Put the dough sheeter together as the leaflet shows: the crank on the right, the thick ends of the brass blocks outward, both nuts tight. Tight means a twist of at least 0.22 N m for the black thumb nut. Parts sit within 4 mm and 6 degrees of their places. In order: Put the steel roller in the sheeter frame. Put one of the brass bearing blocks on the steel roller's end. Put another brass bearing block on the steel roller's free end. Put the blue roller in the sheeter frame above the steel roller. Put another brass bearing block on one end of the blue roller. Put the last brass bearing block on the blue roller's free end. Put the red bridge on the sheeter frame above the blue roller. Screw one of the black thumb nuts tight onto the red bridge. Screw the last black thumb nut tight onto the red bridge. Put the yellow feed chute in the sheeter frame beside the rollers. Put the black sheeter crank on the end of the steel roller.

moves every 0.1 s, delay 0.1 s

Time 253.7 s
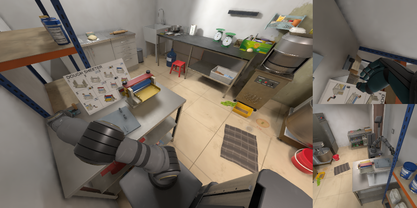C546 R374617348502560580400497505017t513524604i518554605m504553605e465558279 E457547

hold
hold
hold
hold
hold
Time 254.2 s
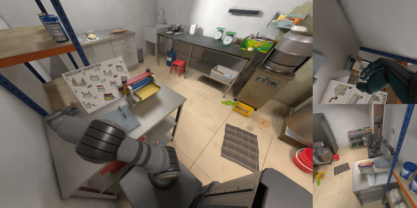C546 R374616348502560580400497505017t513524604i518554605m504553605e466558280 E457547

B501501500
B508508500
B517517501
B524524502
B522522502
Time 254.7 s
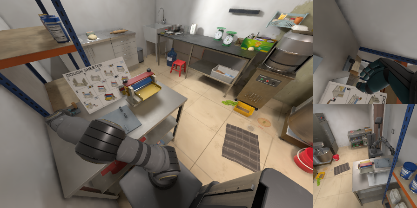C546 R374615348502560580400496505017t513524604i518554605m504553605e465558280 E457547

B514514501
hold
hold
hold
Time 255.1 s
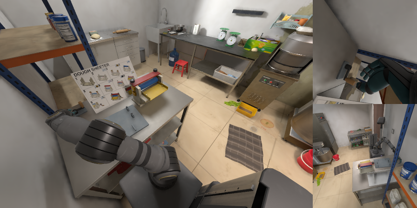C546 R375616348502560580400497505017t513524604i518554605m504553605e467558280 E457547

hold
hold
hold
R493506504t500495500i499505500m500506500
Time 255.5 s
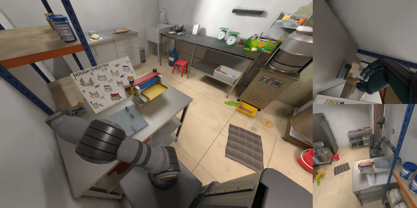C546 R374616348502560580400497505017t513524604i518554605m504553605e466558280 E457547

R483514508t500490500i499510500m500511500
R471523513t500487500i500513500m500513500
R464528516t500491500i500509500
R460532517
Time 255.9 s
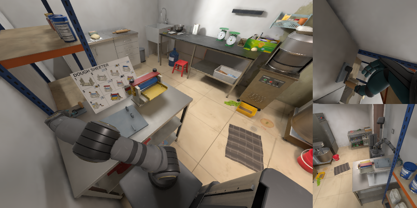C546 R368621351502560580400497505038t513514604i518565606m504565605e461563281 E457547

R460532517
R465528515
R472522513
R483514508
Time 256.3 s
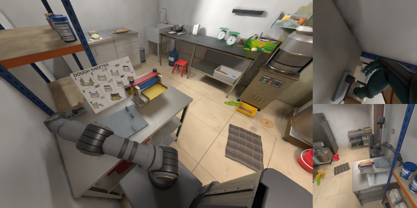C546 R355632356503560580400497506044t513511604i518567606m504567605e450578289 E457547

hold
hold
hold
R500499501
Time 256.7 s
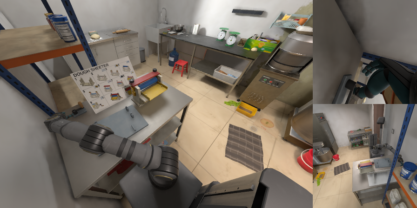C546 R351634357502560580400497505044t513511604i518567606m504568605e447584293 E457547

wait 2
R501502505
R501506510
R501510516
R501513520
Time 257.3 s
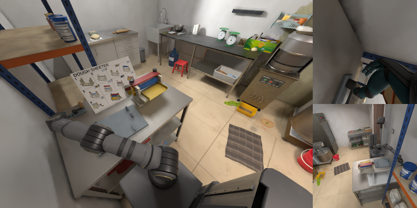C546 R351636359502560580400497505044t513511604i518567606m504568605e447585294 E457547

R502513522
R502514521
R501512517
R501509513
